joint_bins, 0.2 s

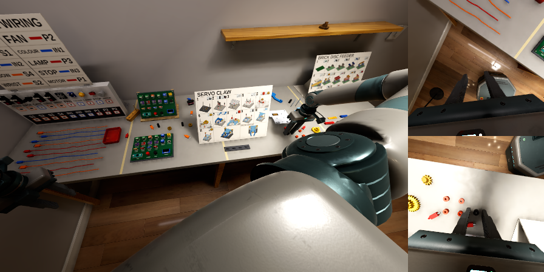R joints 45 100 -93 89 102 -43 9, 257 -764 22, -1 0 -100, 43 90 0, 34. L joints 98 61 -119 118 -97 69 73, 505 353 127, 0 0 -100, 27 -96 0, 50. Torso joints 779. Base. Head -33 54. Camera 115 -42 695, 49 -32 -81, -55 -84 0

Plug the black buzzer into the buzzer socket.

128 128 128 128 128 128 128 68 128 128 128 128 128 128 128 99 128 128 128 128 128 128
